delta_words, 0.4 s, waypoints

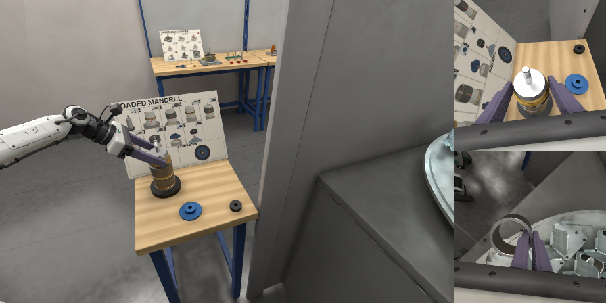R 515 286 133, -5 97 25, 51 -19 84, 7. L -234 436 571, 63 70 33, 46 0 -89, 74. Base. Camera 588, 0 59 81, 100 0 0

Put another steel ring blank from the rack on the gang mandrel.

R up 1 tipaway 0 close 7 L left 2 down 10 tipaway 0 close 12 B500500500
